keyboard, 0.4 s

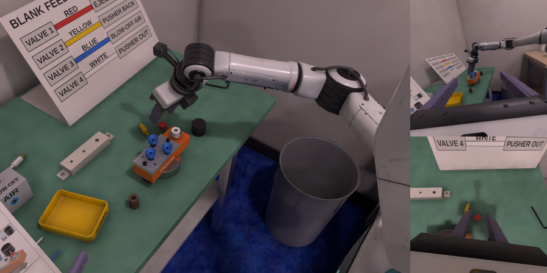R -63 695 699, -32 89 31, 70 0 72, 44. L -79 558 219, 24 7 97, 97 3 -24, 128. Camera 1602, 5 74 67, 100 -7 0

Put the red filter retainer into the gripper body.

R> f24 s1 x10
